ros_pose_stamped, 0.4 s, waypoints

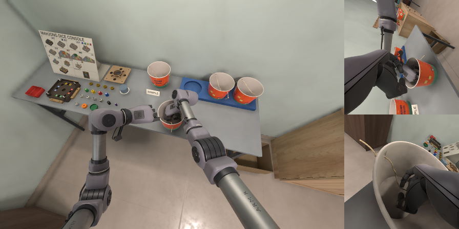R 588 -2 837, -11 -9 -99, 6 99 -9, 5, tips 16 32 108, 22 61 109, 5 43 74, -11 40 66, -27 38 59. L 512 105 1034, 54 -12 -84, 0 99 -14, 4, tips 16 -33 108, 22 -60 109, 5 -43 74, -11 -40 66, -27 -38 60. Base. Head 0 62. Camera 224 0 1596, 47 0 -88, 0 -100 0
right_pose: {position: {x: 0.5877, y: -0.0019, z: 0.8374}, orientation: {x: -0.032, y: -0.997, z: 0.046, w: 0.052}}
right_gripper: {position: 0.0054}
right_thumb: {thumb_x: 0.0157, thumb_y: 0.0320, thumb_z: 0.1083}
right_index: {index_x: 0.0222, index_y: 0.0613, index_z: 0.1095}
right_middle: {middle_x: 0.0050, middle_y: 0.0435, middle_z: 0.0737}
right_ring: {ring_x: -0.0113, ring_y: 0.0404, ring_z: 0.0661}
right_little: {little_x: -0.0272, little_y: 0.0382, little_z: 0.0590}
left_pose: {position: {x: 0.5118, y: 0.1052, z: 1.0337}, orientation: {x: -0.019, y: 0.958, z: -0.066, w: 0.279}}
left_gripper: {position: 0.0042}
left_thumb: {thumb_x: 0.0155, thumb_y: -0.0326, thumb_z: 0.1083}
left_index: {index_x: 0.0221, index_y: -0.0603, index_z: 0.1094}
left_middle: {middle_x: 0.0050, middle_y: -0.0433, middle_z: 0.0741}
left_ring: {ring_x: -0.0113, ring_y: -0.0404, ring_z: 0.0662}
left_little: {little_x: -0.0271, little_y: -0.0379, little_z: 0.0599}
base: {forward: 0.0000, left: 0.0000, turn_left: 0.000}
head: {pan: 0.001, tilt: 1.083}

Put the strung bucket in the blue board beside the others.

right_pose: {position: {x: 0.5883, y: -0.0019, z: 0.8448}, orientation: {x: -0.032, y: -0.997, z: 0.046, w: 0.052}}
right_gripper: {position: 0.0050}
right_thumb: {thumb_x: 0.0159, thumb_y: 0.0323, thumb_z: 0.1082}
right_index: {index_x: 0.0220, index_y: 0.0607, index_z: 0.1098}
right_middle: {middle_x: 0.0050, middle_y: 0.0435, middle_z: 0.0739}
right_ring: {ring_x: -0.0115, ring_y: 0.0404, ring_z: 0.0663}
right_little: {little_x: -0.0274, little_y: 0.0373, little_z: 0.0595}
left_pose: {position: {x: 0.5117, y: 0.1049, z: 1.0337}, orientation: {x: -0.019, y: 0.958, z: -0.066, w: 0.279}}
left_gripper: {position: 0.0041}
left_thumb: {thumb_x: 0.0153, thumb_y: -0.0321, thumb_z: 0.1081}
left_index: {index_x: 0.0221, index_y: -0.0601, index_z: 0.1101}
left_middle: {middle_x: 0.0050, middle_y: -0.0433, middle_z: 0.0742}
left_ring: {ring_x: -0.0115, ring_y: -0.0403, ring_z: 0.0663}
left_little: {little_x: -0.0272, little_y: -0.0378, little_z: 0.0599}
base: {forward: 0.0000, left: 0.0001, turn_left: 0.000}
